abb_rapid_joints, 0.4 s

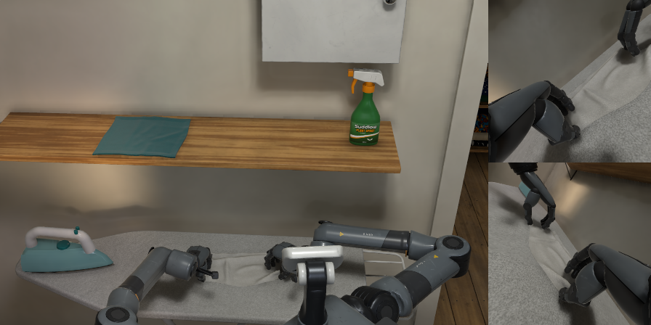R joints -33 90 29 134 -130 43 -129, 467 -280 904, 32 2 -95, 95 5 32, 30, tips 17 24 124, 26 70 125, 6 70 125, -15 70 121. L joints 91 42 -90 81 -90 24 -167, 611 -109 902, 16 -20 -97, -63 73 -26, 30, tips 17 -24 123, 26 -70 125, 6 -70 124, -15 -70 121. Torso joints 555. Camera -562 665 2200, 65 -53 -54, -64 -77 -2
T_ROB_R: MoveAbsJ [-32.8,89.6,29.0,134.2,-129.5,42.9,-129.5], vmax, fine, tool0;
T_ROB_R: g_MoveTo 29.8;
T_ROB_R: Set_thumb [16.9,23.9,124.1];
T_ROB_R: Set_index [25.6,70.4,125.0];
T_ROB_R: Set_middle [5.6,70.1,124.7];
T_ROB_R: Set_ring [-14.7,70.2,120.6];
T_ROB_L: MoveAbsJ [90.9,41.9,-90.3,81.1,-89.8,24.5,-166.8], vmax, fine, tool0;
T_ROB_L: g_MoveTo 29.6;
T_ROB_L: Set_thumb [16.9,-23.9,123.4];
T_ROB_L: Set_index [25.6,-69.6,124.7];
T_ROB_L: Set_middle [5.6,-70.4,124.5];
T_ROB_L: Set_ring [-14.6,-69.9,120.9];
Set_torso [554.8];

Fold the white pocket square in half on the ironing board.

T_ROB_R: MoveAbsJ [-34.4,88.1,32.9,134.6,-126.6,44.4,-132.1], vmax, fine, tool0;
T_ROB_R: g_MoveTo 38.3;
T_ROB_R: Set_thumb [18.9,15.2,124.2];
T_ROB_R: Set_index [25.2,70.4,125.0];
T_ROB_R: Set_middle [5.6,70.2,124.8];
T_ROB_R: Set_ring [-14.2,70.3,120.5];
T_ROB_L: MoveAbsJ [91.8,42.7,-89.4,81.6,-88.8,25.7,-167.4], vmax, fine, tool0;
T_ROB_L: g_MoveTo 31.7;
T_ROB_L: Set_thumb [14.9,-21.6,123.6];
T_ROB_L: Set_index [25.7,-69.5,124.7];
T_ROB_L: Set_middle [5.6,-70.7,124.7];
